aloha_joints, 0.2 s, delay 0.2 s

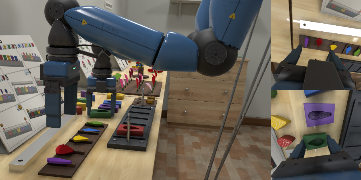R joints -9 10 83 0 -93 -90, 490 -151 738, 0 0 -100, -99 -16 0, 70. L joints 0 10 98 0 -108 0, 495 215 825, 0 0 -100, 0 -100 0, 94. Torso joints 670. Camera 264 846 1016, 11 -98 -19, -99 -12 5
[-0.003, 0.181, 1.708, 0.000, -1.890, 0.002, 1.00, -0.155, 0.168, 1.453, 0.002, -1.623, -1.579, 0.74, 0.670]

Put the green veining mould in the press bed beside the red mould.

[-0.002, 0.181, 1.709, 0.000, -1.890, 0.002, 1.00, -0.152, 0.157, 1.538, 0.002, -1.698, -1.582, 0.68, 0.670]
